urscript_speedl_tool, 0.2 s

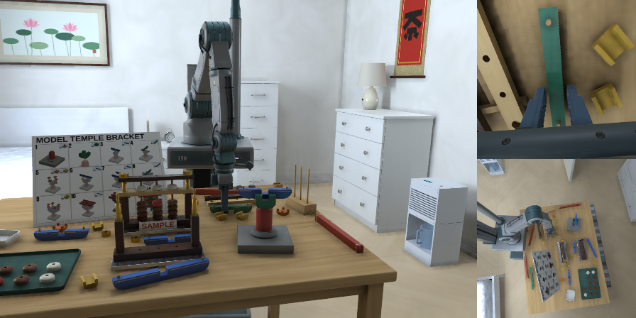R -45 431 1303, 0 100 0, 12 0 -99, 26. Base. Camera 1217, 0 20 98, 100 -1 0

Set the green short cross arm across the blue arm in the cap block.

speedl(in_tool([0.000, 0.000, 0.000, 0.00, 0.00, 0.00]), a=5)
rq_move(208)
set_base([0.000, 0.000, 0.00])
